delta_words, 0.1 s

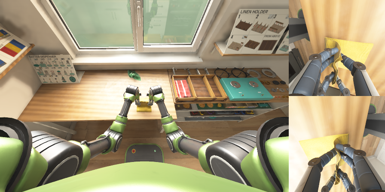R 49 799 413, -14 96 -23, 3 -23 -97, 0, tips 0 -4 146, 12 6 147, -12 6 148. L -53 798 416, 14 96 -23, 4 23 97, 0, tips 0 4 146, 12 -5 148, -12 -6 147. Base. Head 0 58. Camera 1645, 0 85 53, 100 0 0

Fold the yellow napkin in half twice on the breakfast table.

R right 2 down 13 away 24 tipnear 5 ccw 1 open 1t500531479i500475486m500473485 L left 1 down 12 away 22 tipnear 5 cw 1t500468478i500527485m500525486
